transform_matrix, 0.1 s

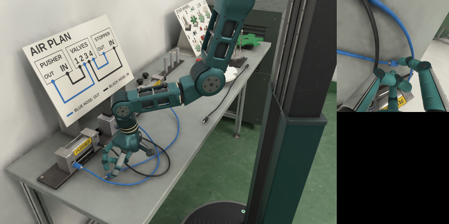R 455 117 842, 41 34 -85, 66 53 53, 34, tips 0 29 107, 20 12 152, -20 12 152. Base. Camera 210 793 1534, 7 -83 -56, -100 -6 -3
matrix: -0.627 0.660 0.413 0.455 0.779 0.529 0.338 0.117 0.005 0.534 -0.846 0.842; gripper: 0.034; thumb: 0.000 0.029 0.107; index: 0.020 0.012 0.152; middle: -0.020 0.012 0.152
base: 0.000 0.000 0.000

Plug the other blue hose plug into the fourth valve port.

matrix: -0.626 0.661 0.415 0.455 0.780 0.528 0.336 0.117 0.003 0.533 -0.846 0.833; gripper: 0.035; middle: -0.021 0.012 0.152
